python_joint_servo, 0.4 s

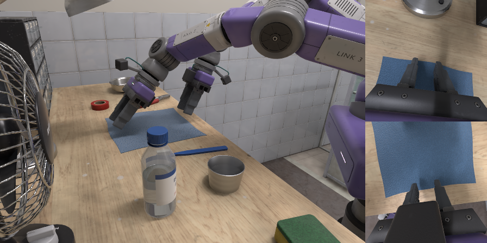R joints -11 51 9 85 -25 30 -13, 584 33 923, 31 31 -90, 71 -70 0, 36. L joints -7 70 3 46 -68 57 -94, 724 194 924, 46 47 -76, 73 -68 2, 36. Torso joints 205. Camera 342 706 1192, 32 -86 -40, -94 -35 1
right.servo_j([-0.189, 0.887, 0.149, 1.481, -0.436, 0.520, -0.227])
right.gripper.move(0.036)
left.servo_j([-0.119, 1.215, 0.045, 0.811, -1.193, 0.990, -1.635])
left.gripper.move(0.036)
torso.move(0.205)

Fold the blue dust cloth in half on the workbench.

right.servo_j([-0.195, 0.937, 0.146, 1.432, -0.443, 0.520, -0.236])
left.servo_j([-0.122, 1.320, 0.060, 0.643, -1.177, 1.021, -1.728])
